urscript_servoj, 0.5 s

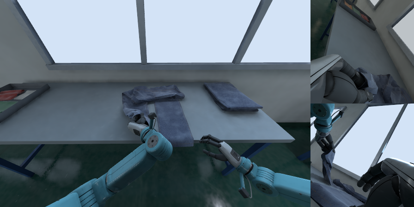R joints 37 75 -83 106 54 47 8, 419 -238 52, 52 65 -55, 49 30 82, 41, tips 15 19 124, 21 75 126, 4 75 126. L joints 33 -1 -56 108 129 108 -19, 524 73 159, 97 -10 -23, -2 -94 33, 0, tips 16 -39 125, 21 -52 126, 6 -48 126. Torso joints 272. Base. Head 0 40. Camera 167 0 537, 77 0 -64, 0 -100 0
servoj([0.6504, 1.3085, -1.4550, 1.8495, 0.9468, 0.8210, 0.1368]) # right
rq_move(146) # right
set_thumb([0.015, 0.019, 0.124]) # right
set_index([0.021, 0.075, 0.126]) # right
set_middle([0.004, 0.075, 0.126]) # right
servoj([0.5840, -0.0102, -0.9711, 1.8883, 2.2528, 1.8763, -0.3324]) # left
rq_move(255) # left
set_thumb([0.016, -0.039, 0.125]) # left
set_index([0.021, -0.052, 0.126]) # left
set_middle([0.006, -0.048, 0.126]) # left
set_torso([0.272])
set_base([0.000, 0.000, 0.0000])
set_head([-0.0004, 0.6985])

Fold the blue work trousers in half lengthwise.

servoj([0.6502, 1.3079, -1.4552, 1.8484, 0.9462, 0.8217, 0.1374]) # right
servoj([0.6255, 0.0043, -1.0252, 1.8530, 2.2146, 1.8753, -0.4398]) # left
set_thumb([0.019, -0.071, 0.110]) # left
set_index([0.018, -0.030, 0.115]) # left
set_middle([0.005, -0.037, 0.119]) # left
